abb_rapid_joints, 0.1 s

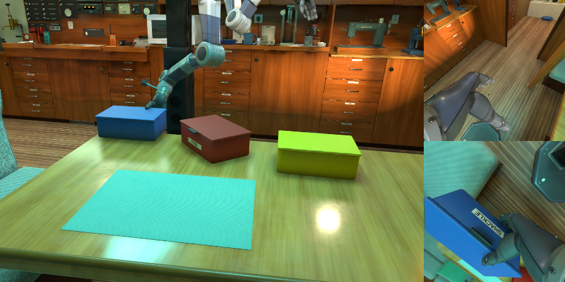R joints 87 15 129 69 30 -86 41, -163 -350 775, -1 -100 -10, -15 10 -98, 89, tips 14 1 126, 21 108 122, 4 101 125, -13 100 122, -28 101 104. L joints -66 59 35 98 -63 -109 63, 475 -14 1194, 24 -39 -89, -54 -82 21, 96, tips 15 12 123, 21 -106 124, 4 -106 125, -13 -107 122, -28 -104 102. Torso joints 705. Camera 379 -1615 1194, -19 91 -36, 98 20 1
T_ROB_R: MoveAbsJ [87.4,14.6,129.3,68.7,30.3,-85.5,41.0], vmax, fine, tool0;
T_ROB_R: g_MoveTo 88.9;
T_ROB_R: Set_thumb [14.0,0.6,125.9];
T_ROB_R: Set_index [20.5,107.5,121.6];
T_ROB_R: Set_middle [3.7,101.4,125.3];
T_ROB_R: Set_ring [-12.7,100.0,122.2];
T_ROB_R: Set_little [-28.1,100.8,104.1];
T_ROB_L: MoveAbsJ [-66.0,59.1,34.7,98.2,-63.3,-109.2,62.9], vmax, fine, tool0;
T_ROB_L: g_MoveTo 96.0;
T_ROB_L: Set_thumb [15.0,12.0,123.1];
T_ROB_L: Set_index [21.1,-105.6,124.2];
T_ROB_L: Set_middle [4.0,-106.2,125.3];
T_ROB_L: Set_ring [-12.6,-106.9,121.5];
T_ROB_L: Set_little [-28.2,-104.4,102.2];
Set_torso [705.2];

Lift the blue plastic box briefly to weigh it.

T_ROB_R: MoveAbsJ [88.0,13.6,128.4,66.4,31.6,-84.2,40.1], vmax, fine, tool0;
T_ROB_R: g_MoveTo 74.5;
T_ROB_R: Set_thumb [12.5,11.1,126.4];
T_ROB_R: Set_index [20.5,100.0,123.6];
T_ROB_R: Set_middle [4.2,92.4,125.3];
T_ROB_R: Set_ring [-12.7,98.0,122.7];
T_ROB_R: Set_little [-28.1,100.7,104.1];
